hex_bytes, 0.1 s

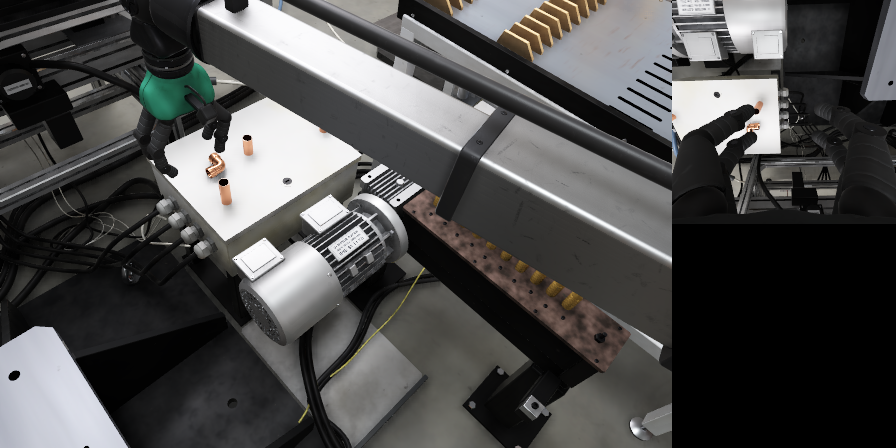R -180 516 514, 0 100 0, -73 0 -68, 66, tips 18 -40 146, 18 42 147, -18 42 147, -18 -42 147. Camera 759, 7 80 60, 100 -9 0

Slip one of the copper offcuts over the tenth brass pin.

73974080080080080088E80081F801800800800800800800800800800
